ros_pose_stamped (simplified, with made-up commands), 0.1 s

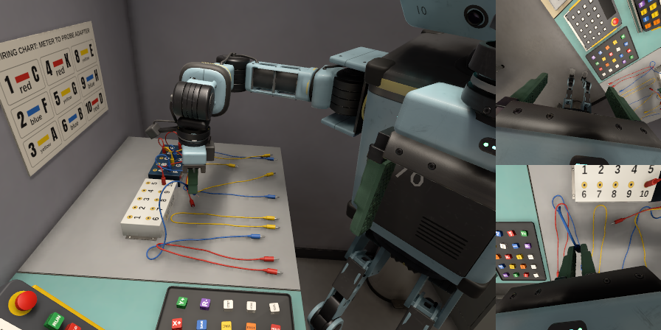R 421 -365 169, 4 -2 -100, -47 -88 0, 11. L 486 115 416, 0 -1 -100, 0 -100 1, 110. Base. Camera 696 134 587, -56 -63 -53, -77 63 7
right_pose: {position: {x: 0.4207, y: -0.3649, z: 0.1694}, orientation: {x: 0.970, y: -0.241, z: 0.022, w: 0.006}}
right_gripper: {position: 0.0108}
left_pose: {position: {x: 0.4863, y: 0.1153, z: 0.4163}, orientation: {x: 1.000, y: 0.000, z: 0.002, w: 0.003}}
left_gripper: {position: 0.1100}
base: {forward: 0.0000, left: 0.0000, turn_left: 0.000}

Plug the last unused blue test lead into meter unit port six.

right_pose: {position: {x: 0.4501, y: -0.3974, z: 0.1722}, orientation: {x: 0.965, y: -0.239, z: 0.102, w: 0.024}}
right_gripper: {position: 0.0000}
left_pose: {position: {x: 0.4862, y: 0.1153, z: 0.4166}, orientation: {x: 1.000, y: 0.000, z: 0.002, w: 0.003}}
base: {forward: -0.0001, left: 0.0001, turn_left: 0.000}
